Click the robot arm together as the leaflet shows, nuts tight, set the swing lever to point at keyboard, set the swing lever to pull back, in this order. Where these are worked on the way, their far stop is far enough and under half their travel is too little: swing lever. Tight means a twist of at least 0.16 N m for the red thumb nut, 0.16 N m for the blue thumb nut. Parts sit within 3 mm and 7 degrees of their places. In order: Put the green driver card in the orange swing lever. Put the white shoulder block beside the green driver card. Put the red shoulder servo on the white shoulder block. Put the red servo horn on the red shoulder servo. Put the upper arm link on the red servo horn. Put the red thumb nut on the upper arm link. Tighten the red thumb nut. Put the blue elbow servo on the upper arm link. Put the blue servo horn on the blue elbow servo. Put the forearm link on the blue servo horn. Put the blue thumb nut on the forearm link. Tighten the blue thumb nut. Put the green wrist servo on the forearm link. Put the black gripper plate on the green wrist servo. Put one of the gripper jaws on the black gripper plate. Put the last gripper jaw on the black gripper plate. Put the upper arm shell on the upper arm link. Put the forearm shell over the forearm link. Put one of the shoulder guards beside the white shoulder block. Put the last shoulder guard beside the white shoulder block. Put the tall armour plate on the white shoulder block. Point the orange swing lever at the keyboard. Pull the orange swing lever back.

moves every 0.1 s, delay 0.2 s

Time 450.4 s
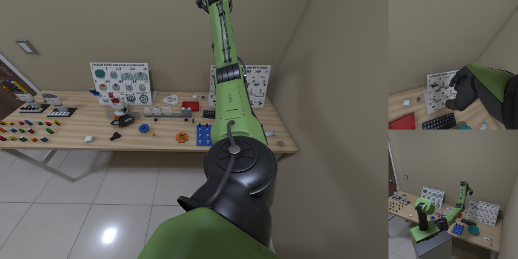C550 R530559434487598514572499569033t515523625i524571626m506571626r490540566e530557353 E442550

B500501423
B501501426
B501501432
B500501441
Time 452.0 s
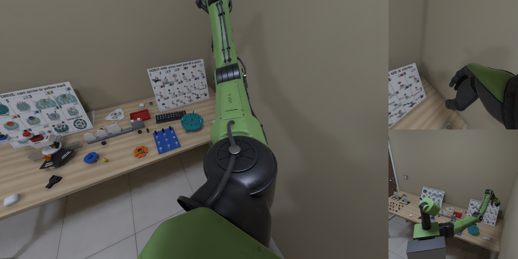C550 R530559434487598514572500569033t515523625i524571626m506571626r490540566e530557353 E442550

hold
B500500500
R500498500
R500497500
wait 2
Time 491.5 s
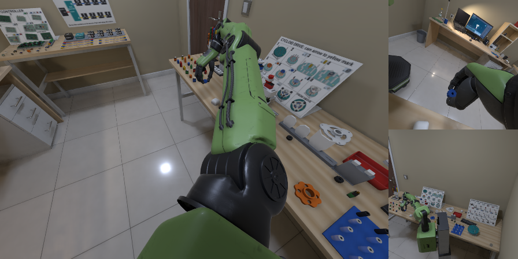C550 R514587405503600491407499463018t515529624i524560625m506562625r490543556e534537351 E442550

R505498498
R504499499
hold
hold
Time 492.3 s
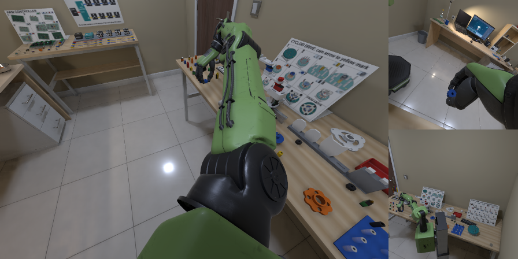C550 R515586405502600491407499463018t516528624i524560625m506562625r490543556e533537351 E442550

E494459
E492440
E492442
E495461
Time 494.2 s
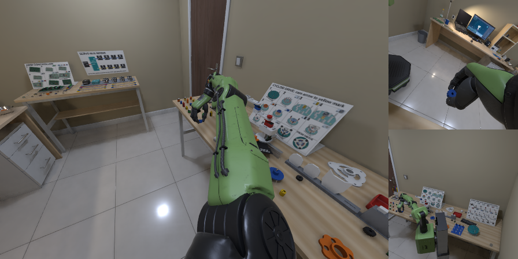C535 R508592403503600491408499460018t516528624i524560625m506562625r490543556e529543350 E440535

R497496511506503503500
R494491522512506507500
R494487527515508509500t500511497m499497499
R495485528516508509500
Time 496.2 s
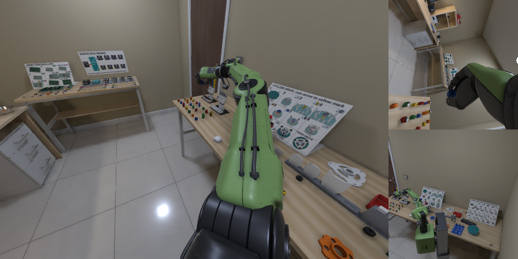C535 R514551453482561577408461510017t516529624i524561625m505562625r490543556e545537344 E440535

R525472515510514509500
R526473514510515510500
R528474513509515510500
R530476511508515510500
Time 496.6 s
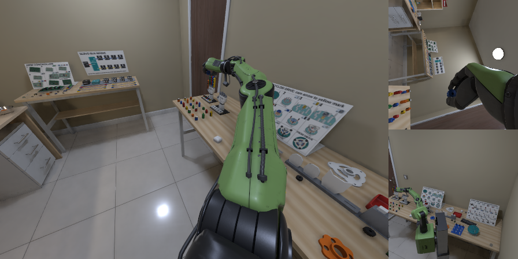C535 R524539460492548587418447521017t516529624i524561625m505562625r490543556e549537343 E440535

R532477508508516510500
R533480506507516510500
R534480505507516510500
R534481503506516510500
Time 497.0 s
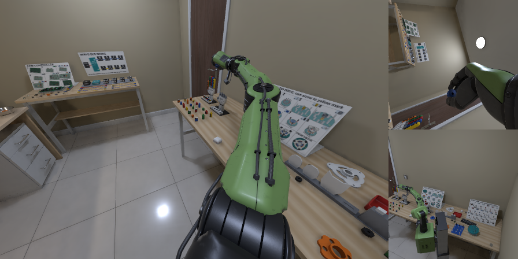C535 R538528465506537593433433531017t516529624i524561625m505562625r490543556e551539342 E440535

R535485501505516511500
R536488500504516511500
R536491498504516511500
R536492496503516512500
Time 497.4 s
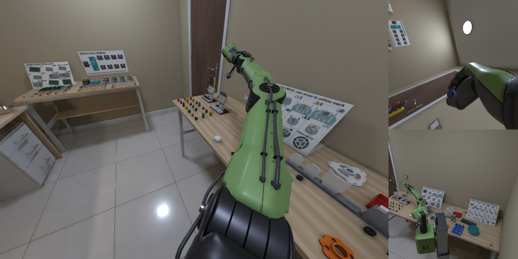C535 R553521466522532592452421539017t516529624i524561625m505562625r490543556e554539341 E440535

R535495494502516512500
R535497493501516512500
R534501491500515512500
R534502490500515512500
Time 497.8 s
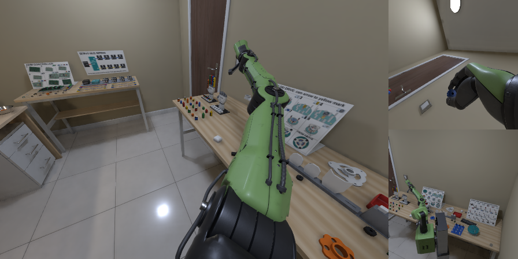C535 R569518464537534587476414544017t516529624i524561625m505562625r490543556e556541341 E440535

R532505489499515513500
R530506488498515513500t500510497i499492497
R528509486497515513500
R526512485497514514500
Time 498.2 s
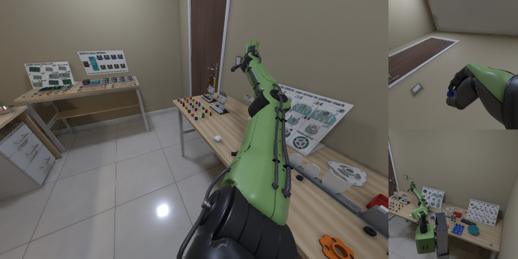C535 R583521460547542577502412547017t516529624i524561625m505562625r490543556e557544341 E440535

R524516485496514514500
R521517484495514514500
R518518483495513514500t503511497i498494498
R515520482494512514500
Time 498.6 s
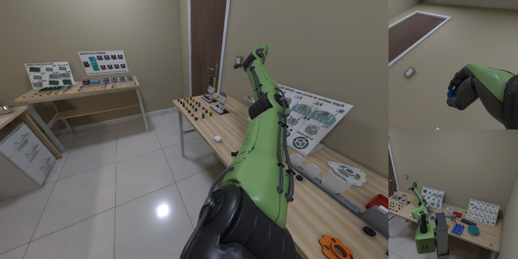C535 R594528454552556565529418549017t514529624i524559625m505562625r490543556e558546341 E440535

R513521481494511515500
R510521480493511515500
R506522480493511515500
R503522480492510515500
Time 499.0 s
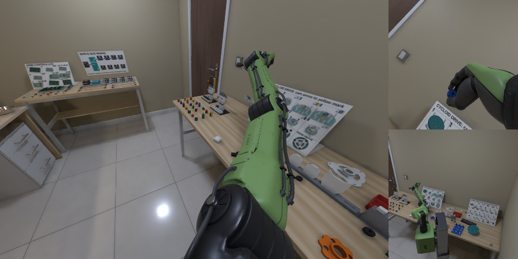C535 R600536446547572551554431548017t515529624i524560625m505562625r490543556e558548341 E440535

R500523479491509516500
R498522479491508516500
R494521479491507516500
R491520478490507516500
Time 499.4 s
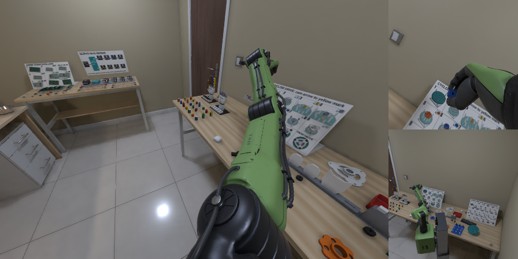C535 R601546437536586536574450546017t515529624i524560625m505562625r490543556e558550341 E440535

R489519477490506516500
R487518477490505516500
R484517477489504517500
R483516479489503516500
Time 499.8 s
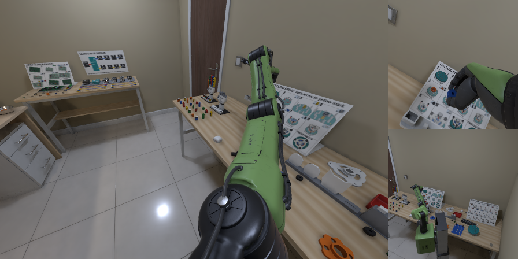C535 R597555428517596521586475544017t515529624i524560625m505562625r490543556e556551342 E440535

R487516485490503510500
R492516491492502505500
R496512496495501502500
hold
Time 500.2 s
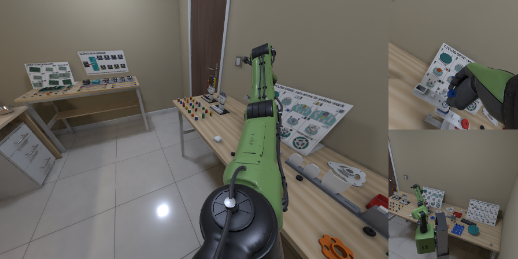C535 R590562420500600507591497542017t515529624i524560625m505562625r490543556e555552343 E440535

R500500499499500500500
hold
hold
R500502500498499499500
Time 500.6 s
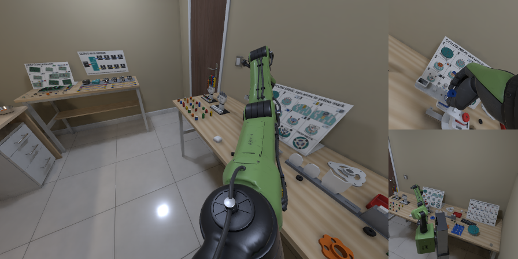C535 R589564419498600504591500542017t515529624i524560625m505562625r490543556e555552343 E440535

R499504500
R499503500498500499500
hold
hold
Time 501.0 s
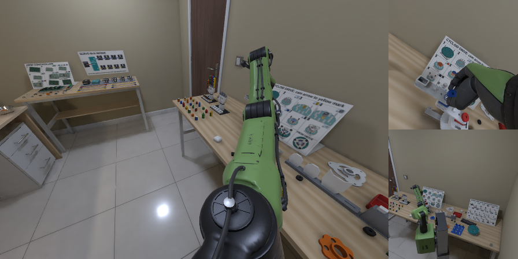C535 R589565419499600502591500542017t515529624i524560625m505562625r490543556e554552343 E440535

hold
R500501500
R500504500e500504500
R500506500e500506500
Re500505500
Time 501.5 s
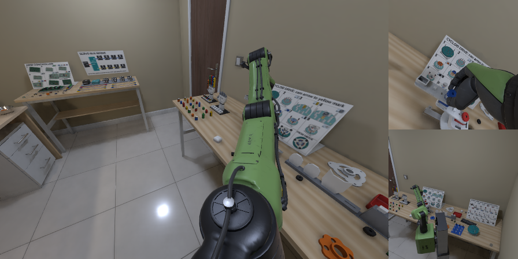C535 R589566419500600501591500542017t515529624i524560625m505562625r490543556e554552343 E440535

R500501499
hold
hold
R500500500t502510498i499492498
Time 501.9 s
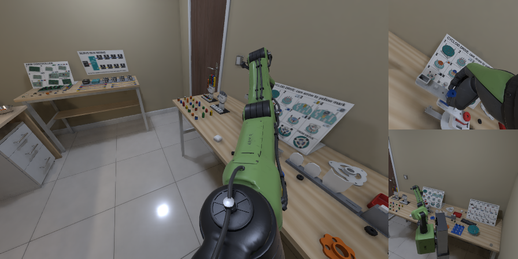C535 R589566419500600501591500542017t515529624i524560625m505562625r490543556e554552343 E440535

hold
R500501500e500503500
R500504499e500506500
R500505499e500506500
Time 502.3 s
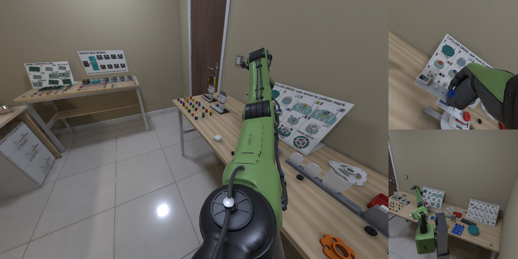C535 R589566419500600501591500542017t515528624i524560625m505562625r490543556e554552343 E440535

hold
R500501500
hold
hold
R500500499502505500500
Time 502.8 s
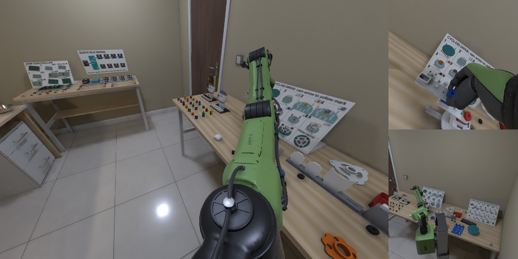C535 R589565419500600502591499542017t516529624i524560625m505561625r490543556e554552343 E440535

R500498499504511501500
R500498498506514501500
R499499498506515500500
R499499498506515500500
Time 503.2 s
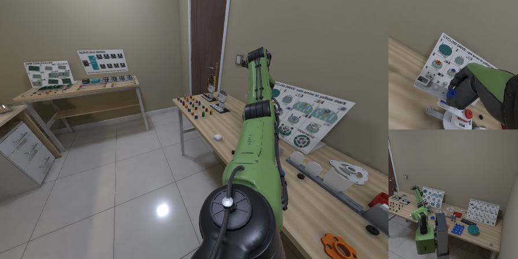C535 R589565419500600507595498531017t515529624i524560625m505561625r490543556e554552343 E440535

R499500498506514500500
R500500499504509500500
Rt502508498i499494498m500498499
Rt501503500i499498500m500499500
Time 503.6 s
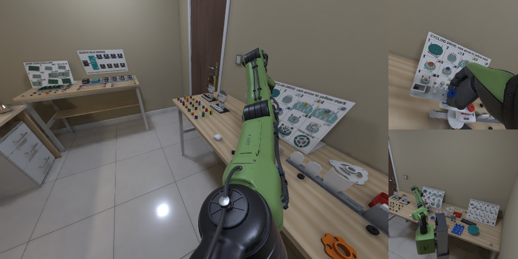C535 R589565419502599514599497512017t515529624i524560625m505562625r490543556e554552343 E440535

Rt500499500i500501500m500501500
Rt500498500i500502500m500502500
Rt500497500i500503500m500503500
Rt500496500i500504500m500504500
Rt500495500i500508500m500506500r500498504
Rt501498500m500505500r500499505
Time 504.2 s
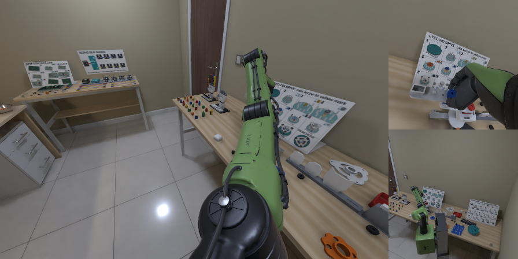C535 R589565419502599514599497512023t514526624i524563626m506564625r490543556e554552343 E440535

Rm501504500r500499505
Rr500499506
R500499500499497500500
R500499501493483500500r500499504
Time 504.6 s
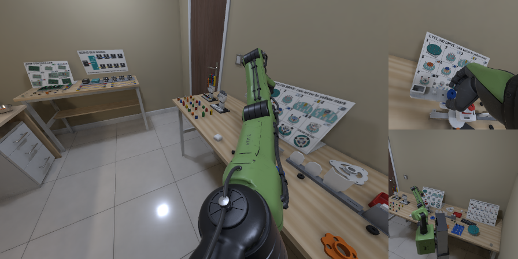C535 R589565419502599514599497512033t515523624i524571626m506570625r490541561e554552343 E440535

R500500502487468500500
R500500503486459500500
R500499502489456501500
R501498502493455503500
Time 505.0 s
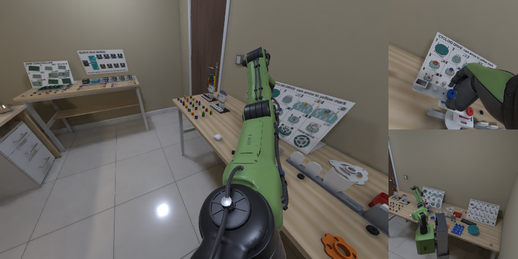C535 R589565419499600502591500542033t515523624i524571626m507571625r490540566e554552343 E440535

R501499500497455504500
R501500500502455505500
R500500499505456504500
R500499498508456499500
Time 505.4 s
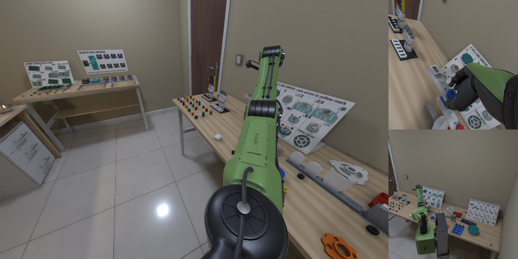C535 R589565419497600492548508587033t515523624i524571626m507571625r490540566e555550342 E440535

R499499498509456494500
R498500498510457490500
R497500497510461488500
R499500497506475491500
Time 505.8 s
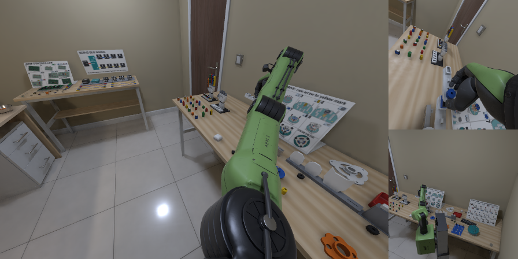C535 R589565419501600503486498599033t515523624i524571626m507571625r490540566e557548341 E440535

hold
R500500499500498499500
R500500500500500500500
hold
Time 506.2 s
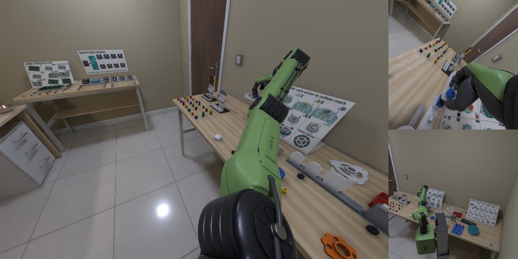C535 R589565419509599512457493590033t515523624i524571626m507571625r490540566e558547341 E440535

Rt500504500i499494499m500496500
Rt500505500i499493499
Rt500505500i500494500m500496500
Rt500504500i500496500m500496500
